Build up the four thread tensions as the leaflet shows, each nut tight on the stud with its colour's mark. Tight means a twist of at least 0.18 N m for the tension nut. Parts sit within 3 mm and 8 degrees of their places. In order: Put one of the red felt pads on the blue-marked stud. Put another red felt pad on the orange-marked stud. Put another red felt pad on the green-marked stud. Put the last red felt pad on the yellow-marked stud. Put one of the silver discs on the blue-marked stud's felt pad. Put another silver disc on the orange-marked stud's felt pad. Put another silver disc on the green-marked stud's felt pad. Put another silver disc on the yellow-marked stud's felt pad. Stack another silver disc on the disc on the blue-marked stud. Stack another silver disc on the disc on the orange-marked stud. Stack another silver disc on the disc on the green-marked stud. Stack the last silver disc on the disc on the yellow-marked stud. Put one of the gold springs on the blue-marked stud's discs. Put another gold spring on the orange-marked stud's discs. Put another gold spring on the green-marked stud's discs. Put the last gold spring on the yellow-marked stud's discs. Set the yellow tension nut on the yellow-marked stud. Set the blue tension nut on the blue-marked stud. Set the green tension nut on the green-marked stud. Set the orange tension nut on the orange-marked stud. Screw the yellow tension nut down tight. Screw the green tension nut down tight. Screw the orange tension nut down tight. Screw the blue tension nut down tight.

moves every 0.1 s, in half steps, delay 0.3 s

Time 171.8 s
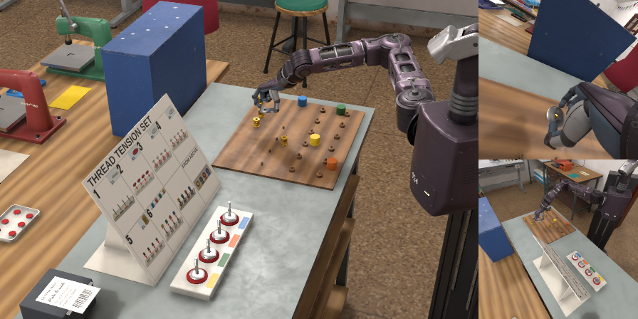C535 R511762686487598484422500563020t515517591i514560592m506538553r492536547l482535542e602711684

R470494389500488500500
R469494390500488500500
R469494390499490498500
R469494390499490498500
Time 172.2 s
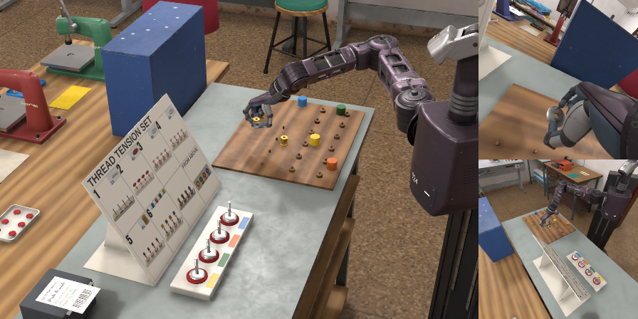C535 R504761663488598483417500557020t515517591i514560592m506538553r492536547l482535542e592713684

R470492389500488500500
R470492387498488501500
R470494389498488501500
R469494392500488500500e415508454
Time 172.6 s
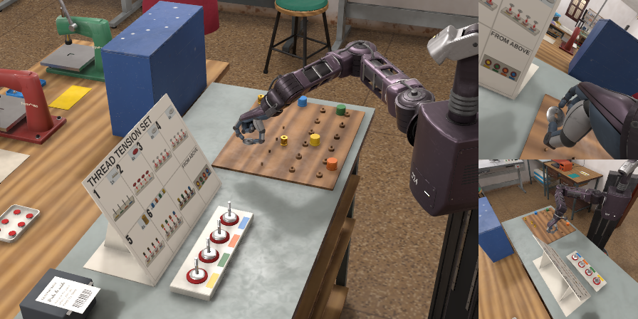C535 R498760642490598482414500551020t515517591i514560592m506538553r492536547l482535542e579715681

R469494390500488500500t499513496e414496446
R470492387500488500500e416484441
R472492388500490500500t499512496i503487494
R472492388501490502500t499510496i502488495
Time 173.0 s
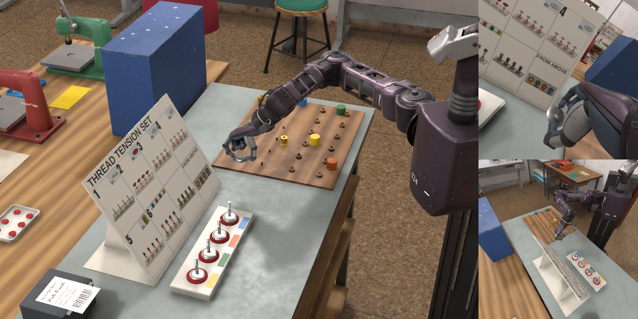C535 R492758619491598481410500543020t515517591i514560592m506538553r492536547l482535542e561718673

R471494391501488502500t500512495i502487494
R471494391498488501500t500513495i502486494
R470494389498490501500
R471492391500490500500
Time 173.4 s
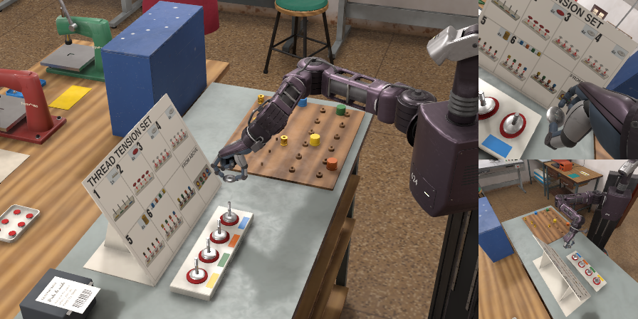C535 R485757595493598481407500536019t514517591i514560592m506538553r492536547l482535542e544716658

R471492391501490502500t501513495
R471492391499490503500
R471494391499490503500
R470496389499492503500
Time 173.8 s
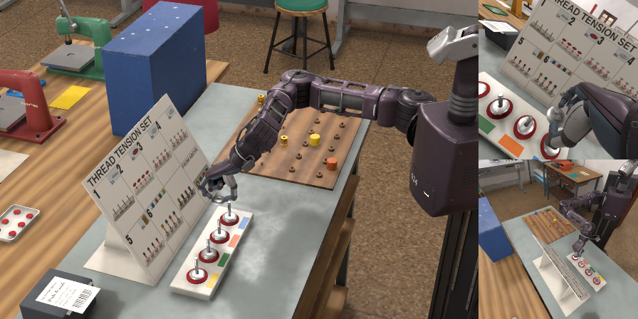C535 R478756572495598480404501528019t513517591i514560592m506538553r492536547l482535542e532716640

R471500391501492502500
R475510400500492500500
R478520412498492501500
R484530439
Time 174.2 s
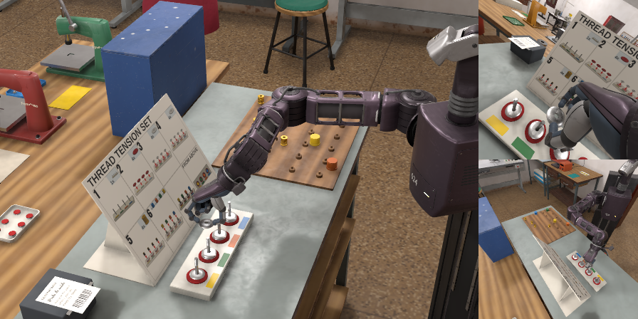C535 R471755546496598480402500521019t514517591i514560592m506538553r492536547l482535542e524716612

R493532466
R497520488
R500508496t500509497i501490496
Rt500505497i500493497
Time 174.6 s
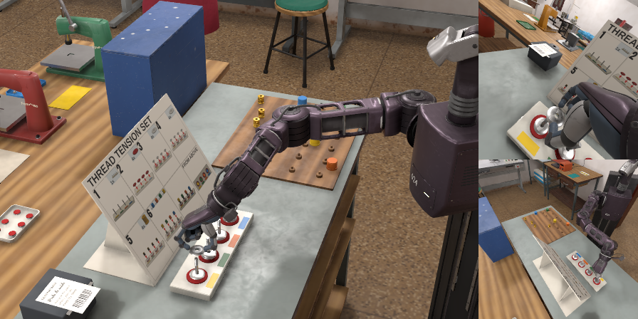C535 R467761532497598479402501518019t514517591i514560592m506538553r492536547l482535542e525719597

R502500499501500502500i501493497
Rt500505498
hold
hold
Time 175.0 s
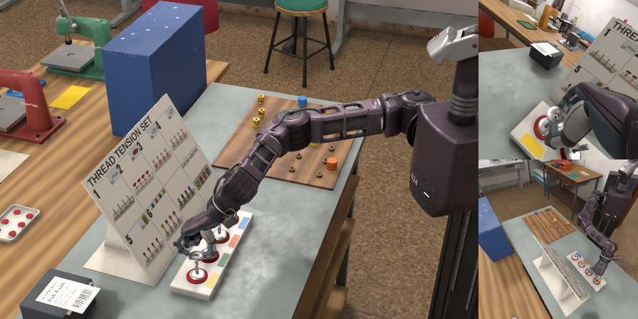C535 R467762532497598479402500518019t514517591i514560592m506538553r492536547l482535542e525720597

R503502501
R501506502e501498502
R500510500e500492500
R502510499e499494498
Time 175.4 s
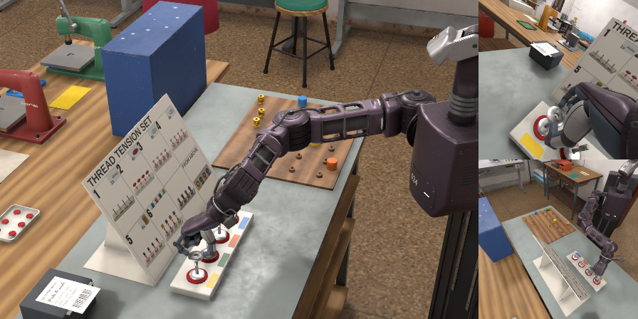C535 R467762532496598479402500518019t514517591i514560592m506538553r492536547l482535542e525720597

Re500500500
R502500499
hold
hold
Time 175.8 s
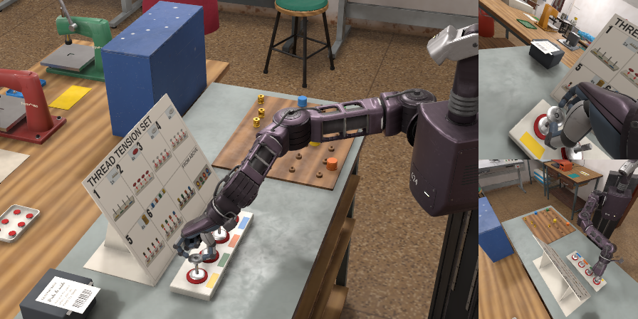C535 R467764532496598479402500518019t514517591i514560592m506538553r492536547l482535542e525720597

R504522499
R504546499
R502552499
R502542499t500504498i500494498
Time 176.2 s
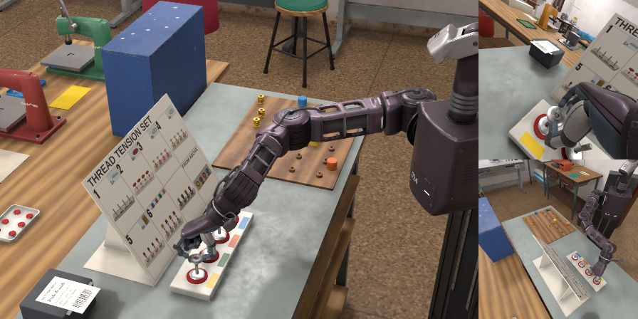C535 R467765532496598479402500518019t514517591i514560592m506538553r492536547l482535542e525720597

R502522499t500501500i500498500
R502506499t500499500i500501500
Rt500496500i500503500
Rt499494500i500506500
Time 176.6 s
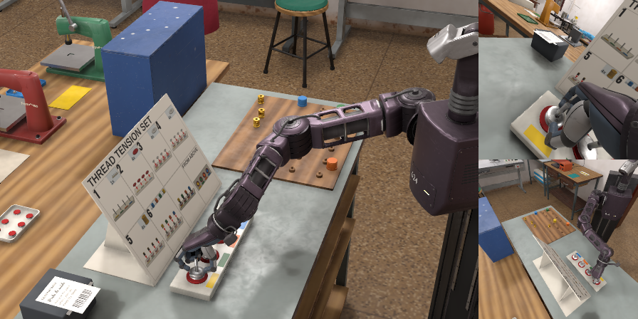C535 R467775532496598480402500518019t514517591i514560592m506538553r492536547l482535542e526725596

Rt498495500i499508500m500499504r500500503l500499503
Ri499505499m500498506r500499503
Rm500499506r500498506l500498505
Rm500500505r500499503l500499502
